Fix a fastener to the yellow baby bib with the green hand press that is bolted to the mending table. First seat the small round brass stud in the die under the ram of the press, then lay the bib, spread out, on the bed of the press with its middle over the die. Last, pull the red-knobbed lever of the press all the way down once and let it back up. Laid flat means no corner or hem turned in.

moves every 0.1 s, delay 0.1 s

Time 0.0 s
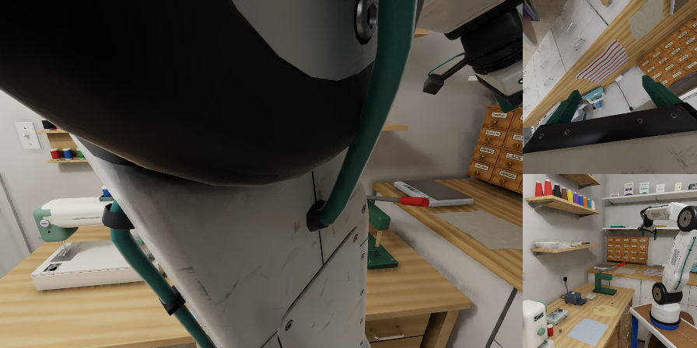C520 R610512349568573507525468591110

hold
R500506504502501501500
R499515511504501504500
R498526519506502507500
R496535525508504509500
R494541528510505510500
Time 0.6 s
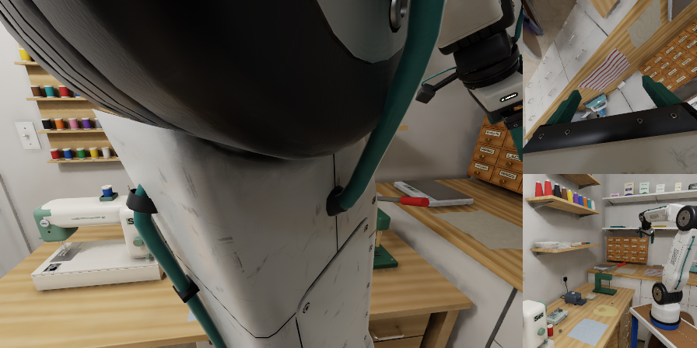C520 R609521355562577511531463588110

R492543529511506511500
R490543528511507512500
R488543527510507513500
R485543526510508513500
R483544525510510514500
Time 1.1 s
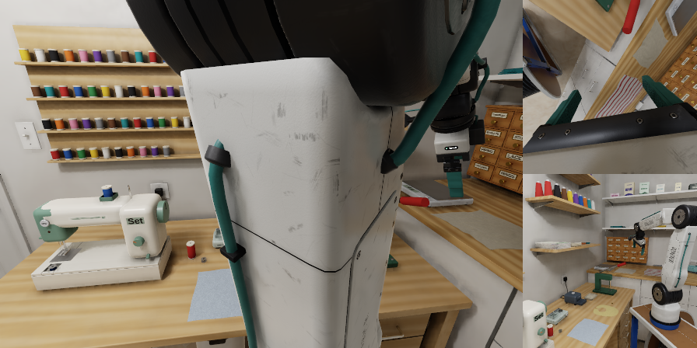C520 R603548372544587520553456572110

R481543522510512515500
R479543521510513515500
R477542520510514515500
R476542519509515515500
R474541516508516516500
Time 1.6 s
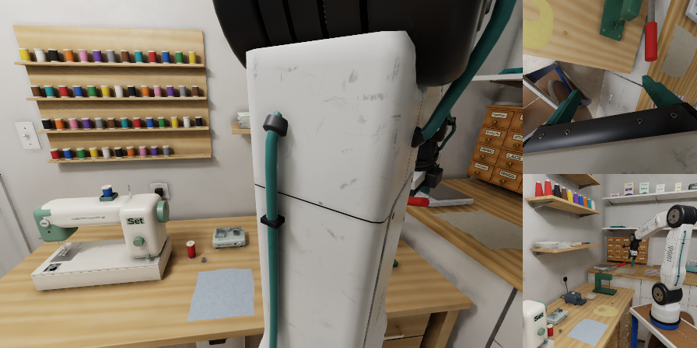C520 R590572384525593528581464546110

R473540514508518516500
R473537512507519516500
R473534509507520516500
R475529507506519514500
R477526505505518513500
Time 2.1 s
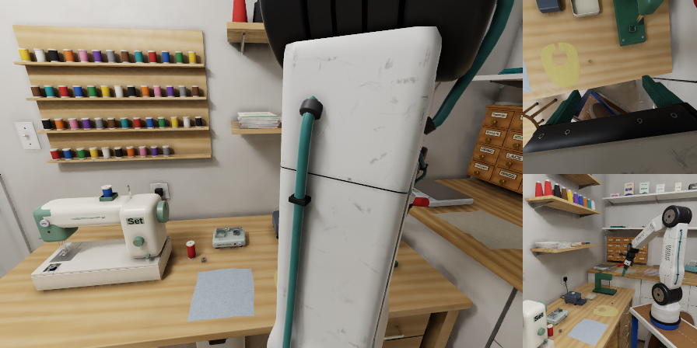C520 R576592390509594534599488509110

R482520503504515510500
R487513501503511507500
R492507501501506505500
R497502500500502502500
hold
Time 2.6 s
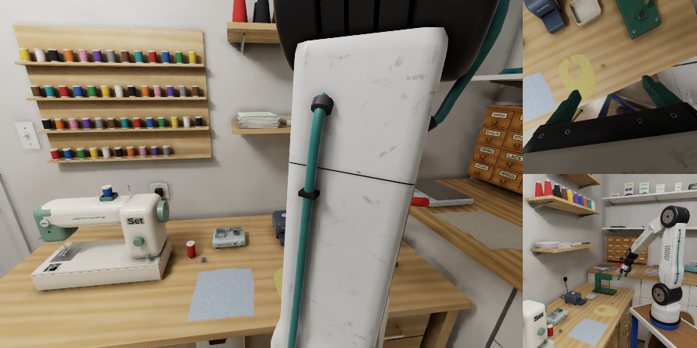C520 R569599391504593537600500490110

hold
R501501501500500499460
R503506503500499495460
R504513507500497490460
R505520512501494484500
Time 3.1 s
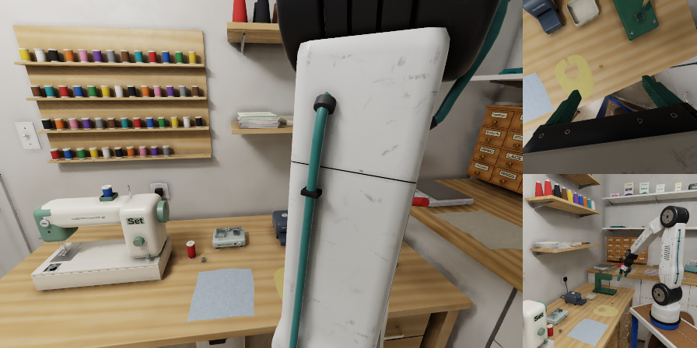C520 R570601392508593537599494492110

R505526515504492481460
R502534519508489484461
R500537519510487488500
R499529514509490493500
R497518508507493499500
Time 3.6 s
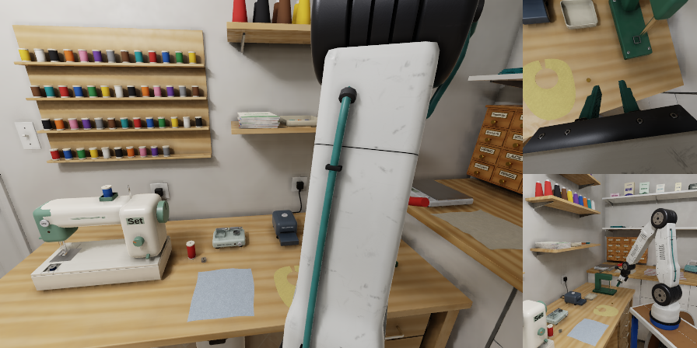C520 R572619402525582552594466507032

R496514505505494503500
R496514504504495503500
R497513504505496502500
R497513505505496502500
R496517506506494505500
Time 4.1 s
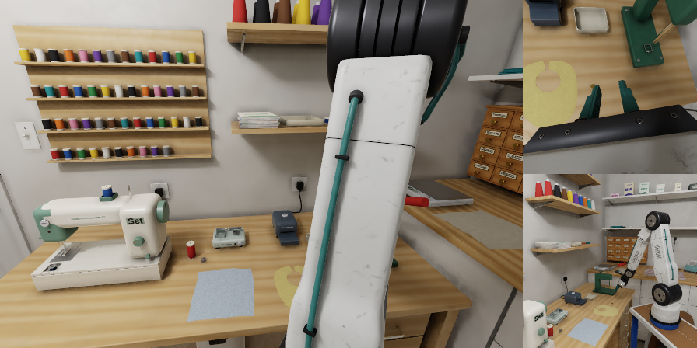C520 R570626404517578561594469513032

R493524507508491511500
R490527506509490516500
R489524504509491519500
R490518502507493517500
R493512501504495512500
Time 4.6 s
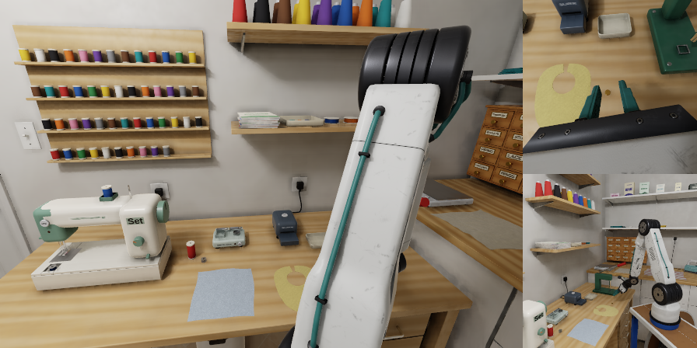C520 R564639407485567573596494526032

R496507500502497507500
R498503499501499503500
hold
R500500500
hold
R500505502
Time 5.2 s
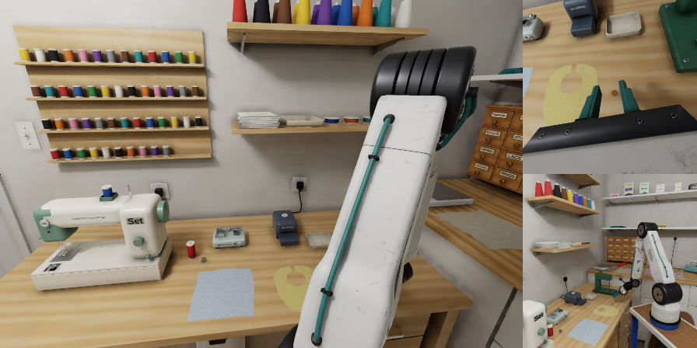C520 R563641407479564573596500528032

R499515504500499500500
R498525507
R497532509
R497531508500499500500
R498522506
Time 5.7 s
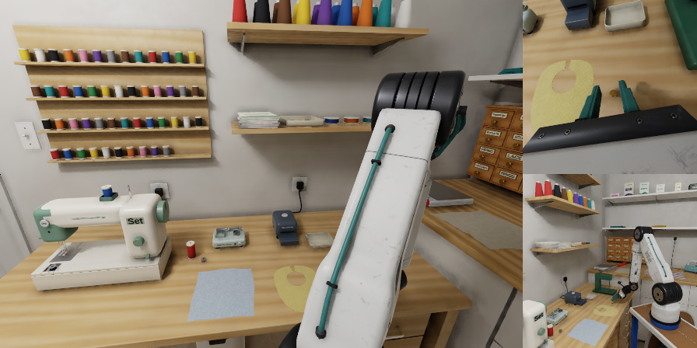C520 R562651410478565573596500529032

R499513502
hold
R500502500
R500502500500500500478
hold
